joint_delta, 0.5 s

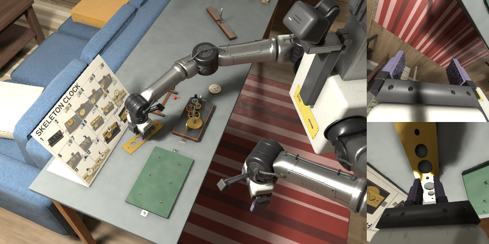R joints 84 10 -96 45 -89 80 -5, 692 -111 830, 1 0 -100, -65 76 0, 26. L joints -16 129 26 125 125 -73 45, 377 311 1086, 0 0 -100, 0 -100 0, 94. Torso joints 406. Base. Camera 628 693 1946, -8 -60 -80, -99 13 0

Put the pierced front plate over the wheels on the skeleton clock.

R495492497486497498497539 B500500500
